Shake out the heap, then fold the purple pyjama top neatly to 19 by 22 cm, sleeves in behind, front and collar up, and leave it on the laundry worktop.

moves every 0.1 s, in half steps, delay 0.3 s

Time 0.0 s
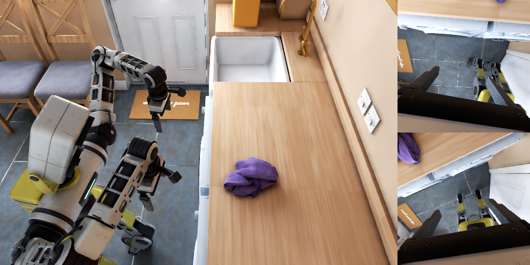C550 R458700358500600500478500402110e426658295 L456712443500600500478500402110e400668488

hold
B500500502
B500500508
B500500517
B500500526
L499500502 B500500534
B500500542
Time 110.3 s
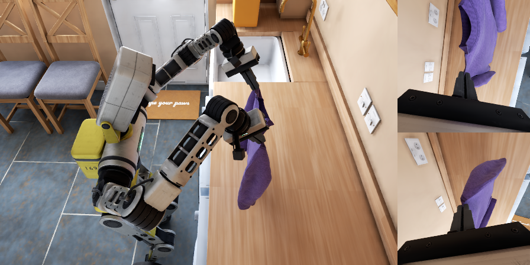C550 R537666379554581523418557496002e460656324 L540666434552581471419557513002e484670496

hold
hold
hold
hold
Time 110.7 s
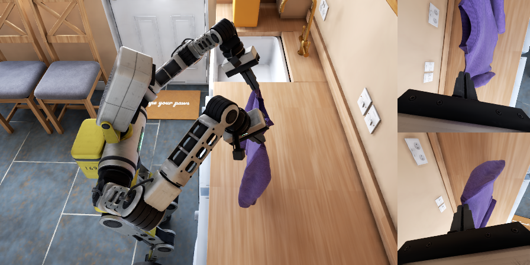C550 R537666379554581523418557496002e460656324 L540666434552581471419557513002e484670496

hold
hold
hold
hold
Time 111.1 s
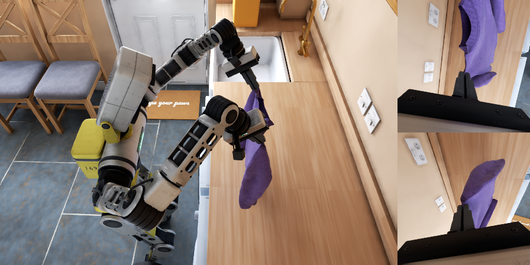C550 R537666379554581523418557496002e460656324 L540666434552581471419557513002e484670496

hold
hold
hold
hold
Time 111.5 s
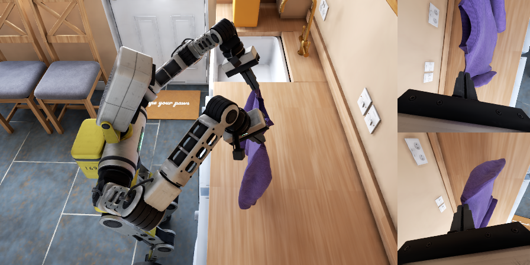C550 R537666379554581523418557496002e460656324 L540666434552581471419557513002e484670496

hold
hold
hold
hold
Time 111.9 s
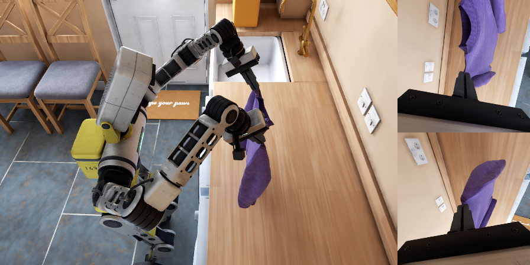C550 R537666379554581523418557496002e460656324 L540666434552581471419557513002e484670496

hold
hold
hold
hold
hold
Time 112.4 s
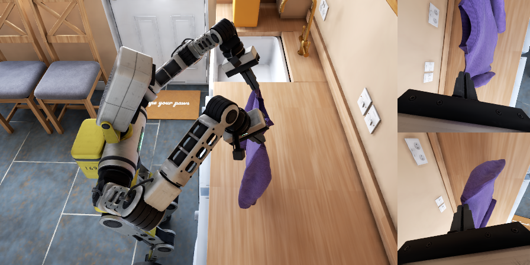C550 R537666379554581523418557496002e460656324 L540666434552581471419557513002e484670496

hold
hold
hold
hold
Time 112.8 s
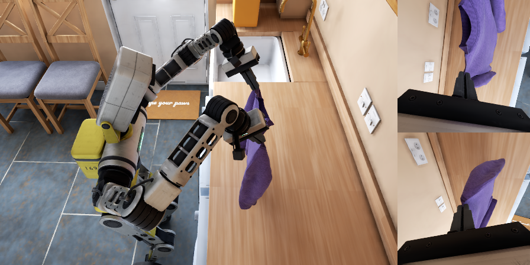C550 R537666379554581523418557496002e460656324 L540666434552581471419557513002e484670496

hold
hold
hold
hold
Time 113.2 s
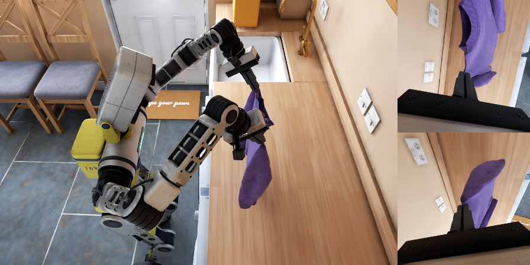C550 R537666379554581523418557496002e460656324 L540666434552581471419557513002e484670496

hold
hold
hold
hold
hold
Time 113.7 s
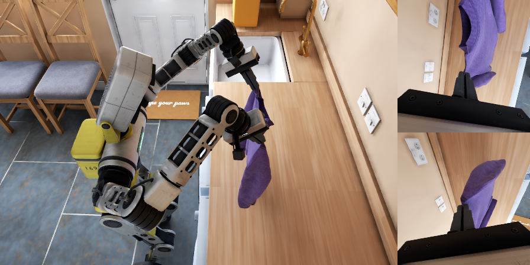C550 R537666379554581523418557496002e460656324 L540666434552581471419557513002e484670496

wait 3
R500498500492490499500 L502498501507510499500
R503496499486478498500 L504496502514522498500
R505496498483474499500 L504496502516526498500
R505498498484476502500 L504496502516524498500
R503496499484476502500 L504496502517524497500
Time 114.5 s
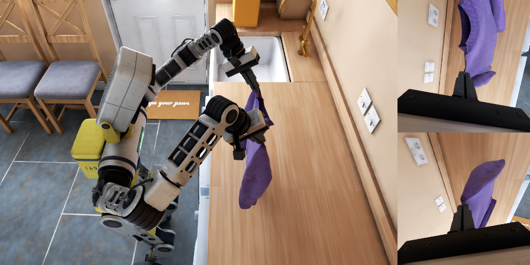C550 R537666379554581522418557493002e461656325 L541666435551581472419557517002e484670495

R503496499483474499500 L503496503517524497500
R503496497483474499500 L503496503516526498500
R503496497483476499500 L504496502516526498500
R503496497483476499500 L505496502516524498500e496484485
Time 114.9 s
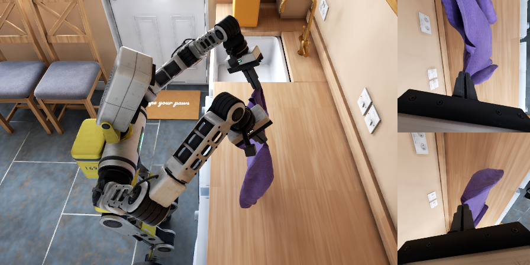C550 R538665379549584522422554468002e464656329 L542665435547584473426554541002e485669491

R503496497482476501500 L505494504516524498500
R503496497484476502500 L503494503516524498500
R503496497485478500500 L503498503516522498500
R503498499489486500500 L504498502512514499500
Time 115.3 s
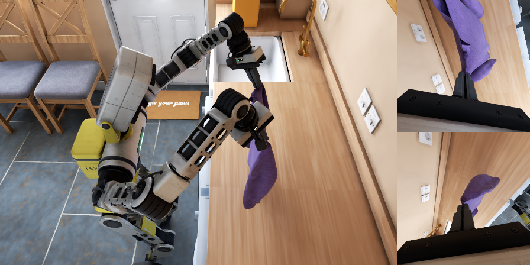C550 R539664378545587520430549447002e466656332 L543664436542587475436548560002e484666488

hold
hold
hold
hold
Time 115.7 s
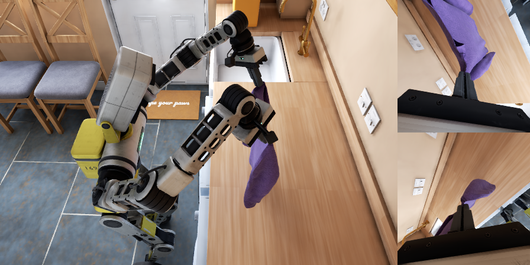C550 R540663378542589518438543434002e467656335 L543663436540589477446543572002e484665485

hold
hold
hold
R500500500500498500500 L500500500500502500500
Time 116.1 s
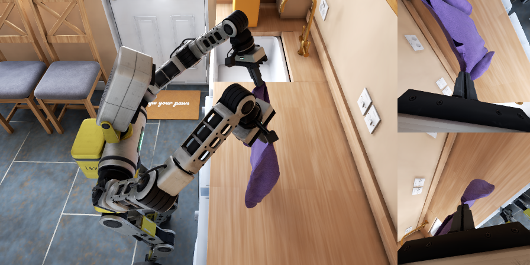C550 R540663378542589518438543435002e467656335 L543663436540589477446543572002e484665485

hold
R501500498500500500500
hold
R498498499
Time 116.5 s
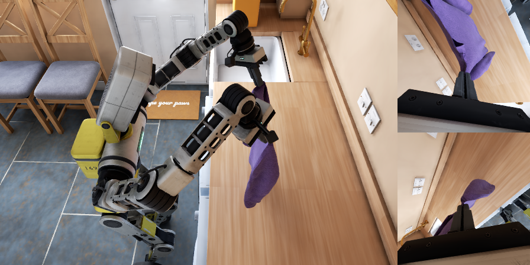C550 R540663378542589518438543434002e467656335 L543663436540589477446543572002e484665485

hold
hold
R500500500
hold
hold
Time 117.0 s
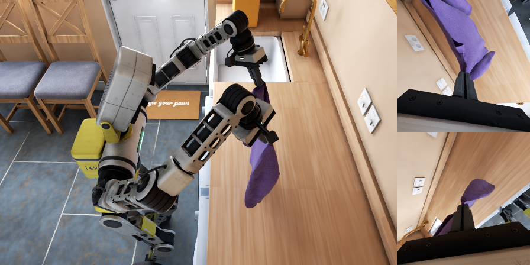C550 R540663378542589518438543434002e467656335 L543663436540589477446543572002e484665485

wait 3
R518500499506506487500 L518500499494494489500
R538500499511512474500 L537500497486488476500
R547500497513514471500 L545500496484486471500
R551498499511514470500 L550498496484486471500
R554498498512514468500e495508478 L554498498483486470500
R556498497514514469500 L558500498483486470500
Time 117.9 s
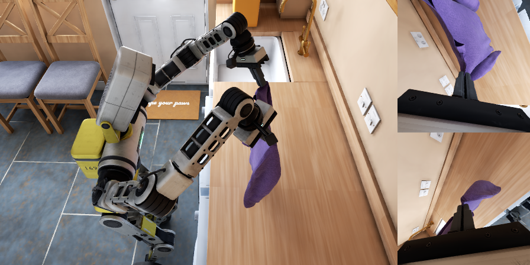C550 R545663378553582520440553440002e466657330 L548663435551582474447553566002e485668490

R558498498514512469500 L559500496484486471500
R561498497514512469500 L561498497484488471500
R561500497514514469500 L561498497485488469500
R561500497512514468500 L560500498485486469500e507522510
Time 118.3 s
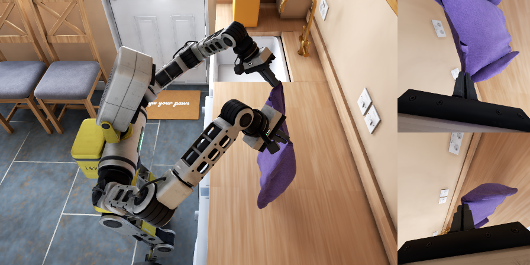C550 R557663378572566520448571452002e466660326 L560663435569566472454571553002e487674494

R561500497512514468500 L561500501484486471500e509522504
R560500494514514469500 L561500501483486470500e510522502
R557500495513514471500 L560502498483486470500e512526497
R555502494512512473500 L555502499485488474500
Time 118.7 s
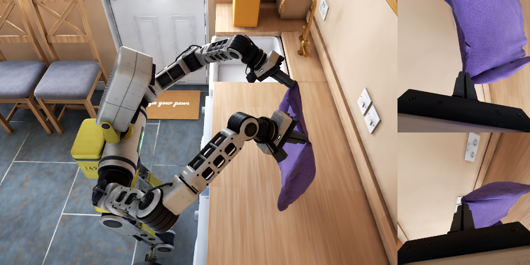C550 R570663377587546517462585464002e469663326 L573663434585546473467585541002e489679495

R556506497508508482500 L555506499490492483500
R559512496 L558512498
R563516497 L563518497
R563520496 L564520498
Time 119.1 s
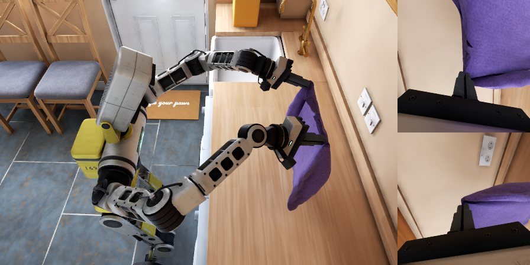C550 R582664376596526512478594475002e473666329 L586663434594526477481594528002e492684493

R559524496 L560522498
R553524495 L554526498
R541526496 L538528497
R525530498 L524528500
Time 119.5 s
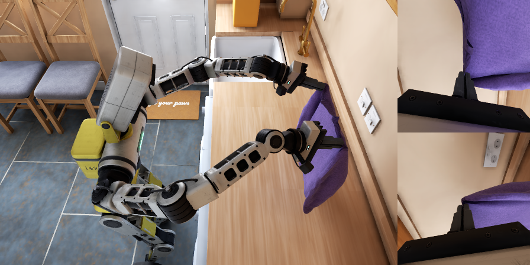C550 R596668375596525512479595476002e481672338 L600667433594524477482595526002e495686482

R502532501 L504532502
R482536501e486492467 L482538501
R464544502 L462546503
R451552502 L450552504
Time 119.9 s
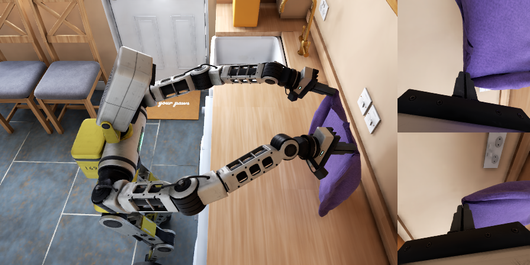C550 R604674375596524512479595476002e485677341 L607674433594524477482595527002e496689478

R445556501 L446554504e486528570
R445554501 L444554503
R445554501504502506500 L445556501497498507500
R446554502508504512500 L448556503493496515500
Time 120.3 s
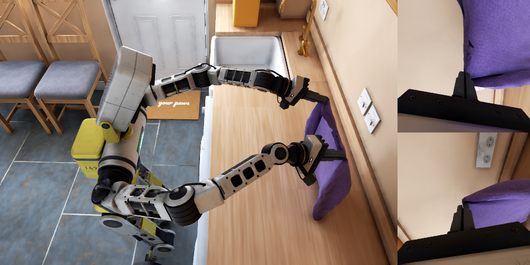C550 R595684375596524512479595476002e480675330 L599684433594524477482595526002e495695492

R446554502509504515500 L447554505493496516500
R446556502511504516500e484504473 L446556504493496516500
R444558503511504516500 L444556503493496516500
R442556502511504516500 L442558502493496516500
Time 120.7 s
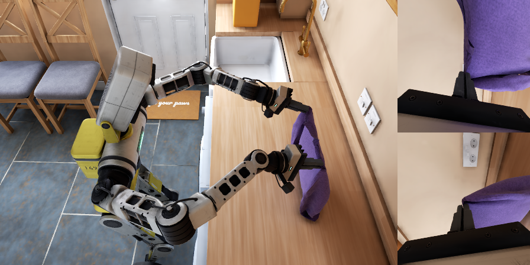C550 R583696375595529511474594479002e476678321 L587696434593529478476594523002e492700501

R442558502510504517500 L440556502493496516500
R442556502509504515500 L439556503492496518500
R441556504509504515500 L441556504492494518500
R441558504511504516500e488510482 L442558502493494516500e486514522
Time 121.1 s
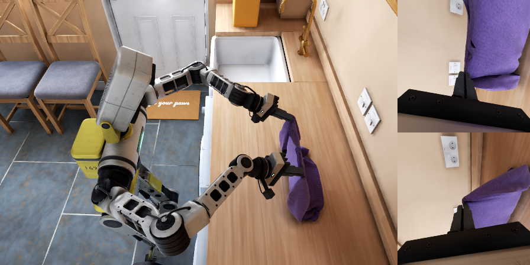C550 R571708376592539511463592488002e473680315 L574708435590538479465592517002e489705508

R442558502510506517500 L442558502493496516500
R442554502509506515500 L441556504493496516500
R441556504509504515500 L442554502490496517500
R442556502509504515500 L442554502493496516500
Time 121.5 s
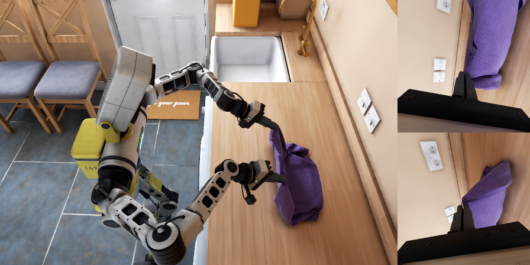C550 R558721377587548512452588496002e470682311 L561720435585548479453588510002e486709513

R444554503506502516500 L445554501495498515500
R446554504502500514500e495512491 L445554501499500513500
R444556503501500513500e495510491 L444556503501500513500
R444556503501500513500e497514492 L444558503501500513500
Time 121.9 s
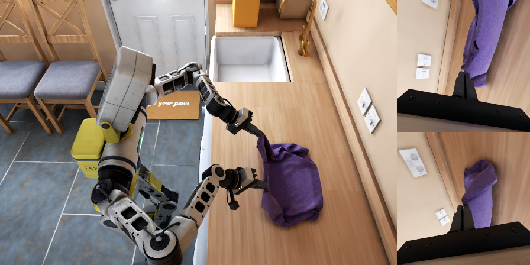C550 R547731378582555512444583502002e469686308 L550731436580556478444583504002e484712516

R445554501501500513500e499518493 L444556503501500512500
R445556501501500513500e499516493 L444554503501500512500
R446552502501500512500 L446552502501500513500
R448550503501500512500 L449548501501500513500
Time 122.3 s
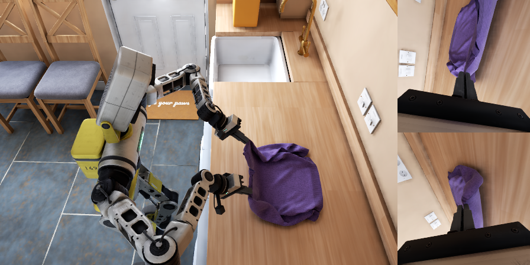C550 R533744379576564513435576504002e468690306 L536744437574564478435576504002e480718519

R451544502501500513500 L453544503501500513500
R453540503499500513500 L455540504501500512500
R457536503 L457536503501500507500
R462532503 L460532502e494510499
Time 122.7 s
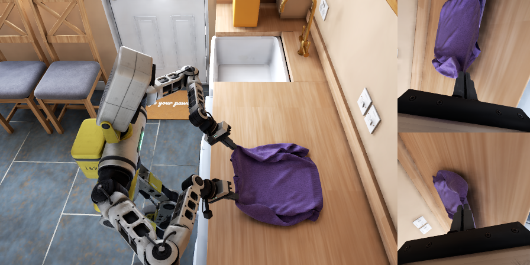C550 R522755379570570514429570504002e468694305 L525755437568570478429570504002e478722521

R464528502 L462528501
R466526502 L466526502
R471524502 L471522502
R475518502e506508505 L476518500
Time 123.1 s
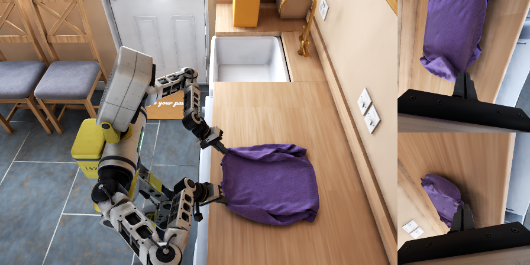C550 R514762380567573513426567504002e469697305 L517762438565573479426567504002e477724521

R485510500 L487510501
hold
R500502500501502503500
hold
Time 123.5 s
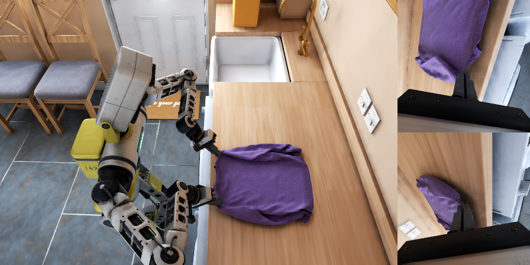C550 R507767380567573514426567504002e470701305 L511767438565573479426567504002e475727522

R500500500500500500500
hold
hold
R500500500500500500510 L500500500500498500510
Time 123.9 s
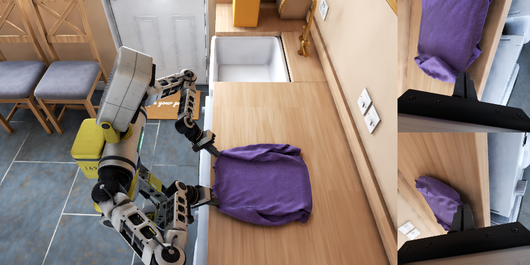C550 R507768380566574513425566505002e470701306 L510767438565573479426567504002e475727522

R500500500500500500507 L500500500500500500508
hold
hold
R500500500500500500510 L500500500500500500508
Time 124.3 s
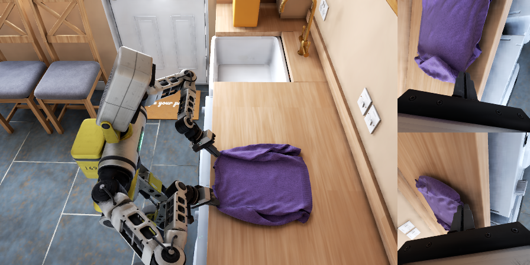C550 R507767380567573513426567504012e470701305 L510767438565573479426567504012e475728522

hold
hold
hold
R500500500500500500506 L500500500500500500506
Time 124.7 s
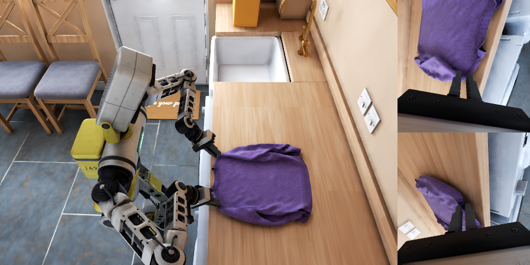C550 R506767380567573513426567504018e470701305 L510767438565573479426567504018e475727522

R496492498499500506500 L496492500501498507500
R489480500500500515506 L489480500502498516506
R487466501502500521500 L485466500501500522500
R484456502503500523506 L484456502500500524507
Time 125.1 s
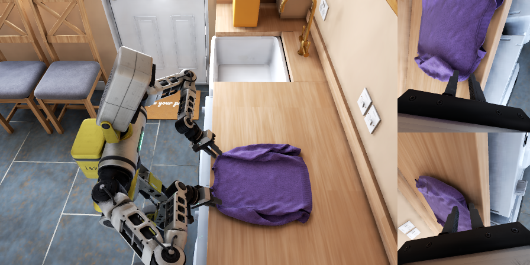C550 R506767380567573513426567504024e470701305 L510767438565573479426567504024e475727522

R488452501498492519500 L488452501497492521500
R495454502490478513507 L496456500495480515506
R502458501488468508500 L504458502494470513500
R504458502486466507507e480464495 L507458503494466513507
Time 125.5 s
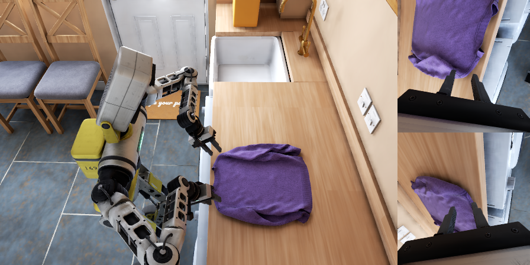C550 R504761380556582514417556505036e467694304 L507761438554582480417555504037e477722521

R506458501486466507500e483466499 L510458502494466513500
R510458502487466505506e487472501 L510458502494468513507
R512458499487466505500 L512456503495468511500
R513456499486464507507 L514456504493468510506e514462482
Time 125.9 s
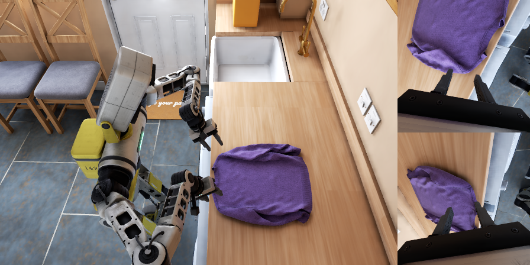C550 R503751380547587517415549484050e462686302 L507751439548587487412546485050e482717517

R513456499486464507500 L516458503492468512500e512450488
R515456500487466505507e499494502 L516456503494468513507e510448487
R516458498487466505500e507482514 L516456503494468513500e508450486
R519458497486466507506 L517456501492468512507e503448488
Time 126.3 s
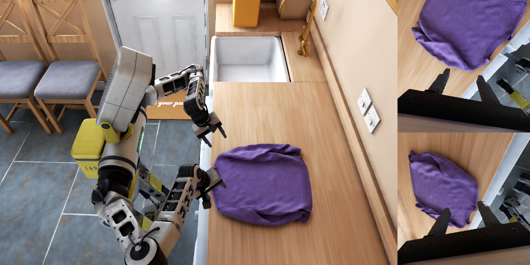C550 R506742380538591519420542457063e460681303 L510742439542590493415537462063e486712513

R520458500486466507500 L519460502492468512500e500448489
R518460499487466505507 L519460502494468513506e500454489
R519460497487466505500 L519460502495468511500e499454487
R519462497487466505507 L519460502495468511507e497454488
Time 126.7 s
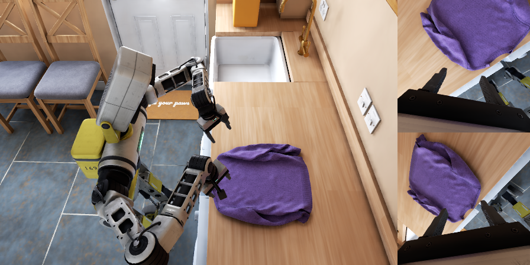C550 R509732380528594519432534434076e461677306 L513732440534594498424527441077e487700510

R519464497487466505500 L519462502492468512500e495454487
R517464497486466507506 L517464501492468512507e493454486
R516466498486466507500 L517466501494468513500e496464485
R516468498487466505507 L515468500494468513506e499472482
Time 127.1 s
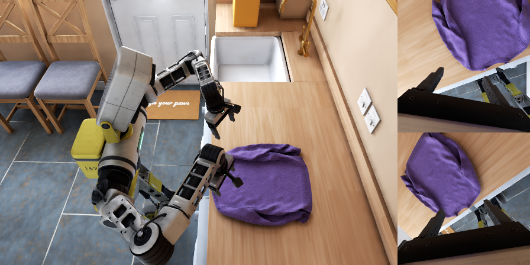C550 R514722380519597515453522415090e465674311 L518722440524597502441516421090e487688507

R515470496487466505500 L514470502493466510500e500480485
R515472496487466505507 L513472501493466510507e498476486
R512474497487466505500 L511474500494468513500e496476485
R510478498487466505500 L509476500494468513500e496478485
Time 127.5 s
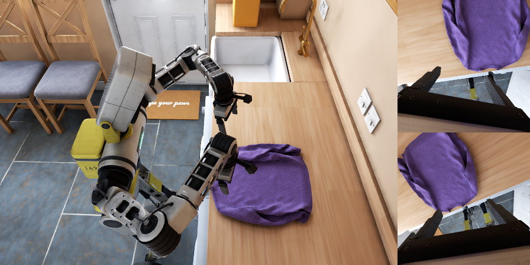C550 R517716379512599510473513405103e468672316 L521716441515599502458508410103e486682504

R505484498489476504500 L505484498496476509500e498486490
R503492499495490502500 L503492499e497490497
hold
hold
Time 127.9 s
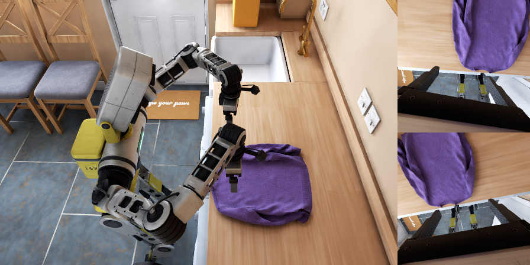C550 R520710378505600502501502400110e472669323 L524710441505600500484501401110e486676500

R501506498500500500487 L501502503
R501526492500506500500 L500504520500506500500
R501550483500514500481 L497506536500512500500
R500568476500518500500 L498508543500516500500
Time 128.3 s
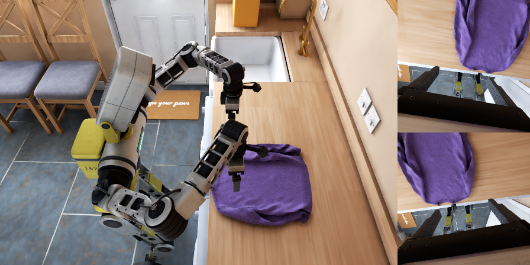C550 R520709378505600500503500400110e472669324 L524709440505600500486500401110e485676500

R501576474500518500487 L498508543500516500500
R502582472500518500500e496528474 L497508545500516500500
R502584472500518500488e495526476 L497508545500516500500
R502580477500516500500 L497508545500516500500
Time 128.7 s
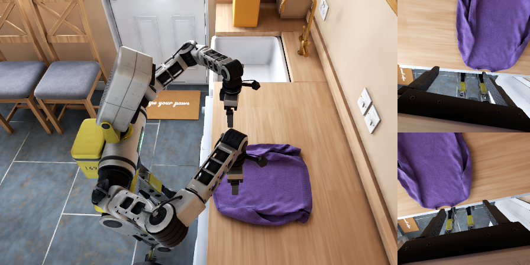C550 R520721374505600500493500400073e472675318 L523711448505600499477500403110e483679507

R502574481500516500491 L498508543500514500500
R505570485500514500500 L500508544500514500500
R508566488500512500491 L499506546500516500500
R509564489500510500500 L497506545500516500500
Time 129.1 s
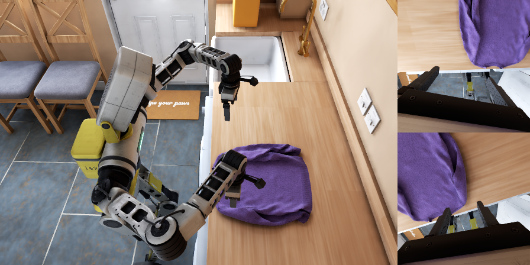C550 R520736369505600499482500402060e472679314 L523712456505600498467500406110e480681513

R509562491501508498492 L497508540500514500500
R508554493501508498500 L499506526502508501500
R507542494500508500500
R504524495500506500500
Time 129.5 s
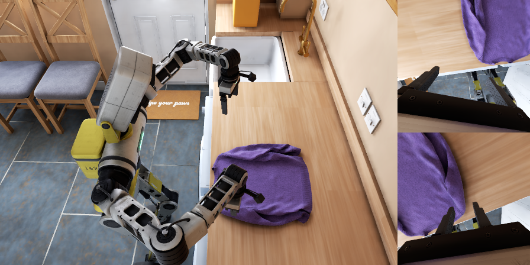C550 R522751366504600499472500404042e473686313 L523714466505600497456500410110e477684519

hold
R500500500
Re502492505
hold
